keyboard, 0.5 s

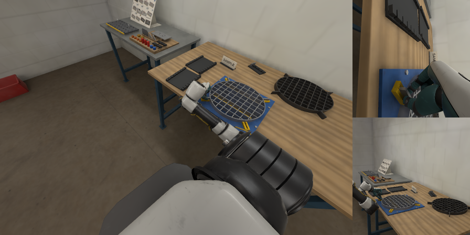R 206 521 529, 61 79 7, -3 -7 100, 0, tips 15 36 124, 16 55 126, 6 45 63, -10 43 56, -22 42 51. Base. Head -38 52. Camera 556, 3 82 58, 100 -3 0

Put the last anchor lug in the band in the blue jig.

> z6 thumb 0 -4 0 index -1 8 -1 middle 0 -1 7 ring 0 -2 5 little 0 -1 4
